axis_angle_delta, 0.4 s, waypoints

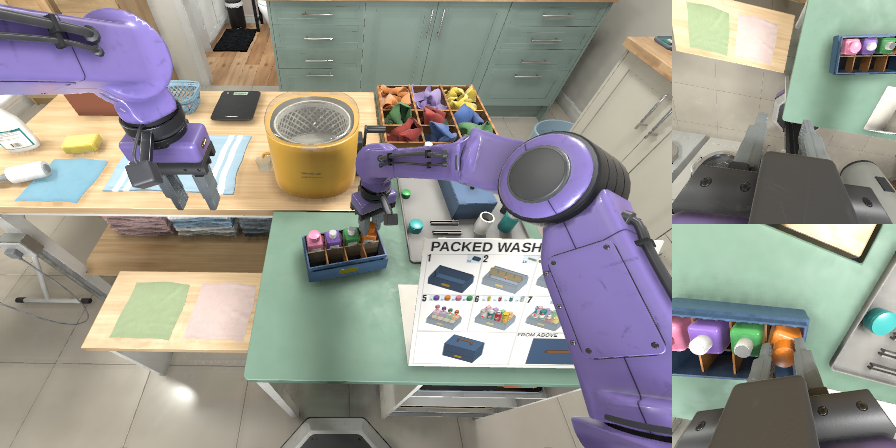R 595 -86 91, 0 0 -100, 47 -88 0, 27. L 449 219 352, 1 0 -100, 0 -100 0, 41. Base. Head 0 52. Camera 125 0 703, 62 0 -79, 0 -100 0

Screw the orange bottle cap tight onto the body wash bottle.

right position: 0.0 0.0 -0.2; rotation: 0.00 0.00 -1.00 15.0; gripper: 2.2
left position: 0.1 0.0 0.0
base: 0.0 0.0 0.0
head: 0.1 0.0
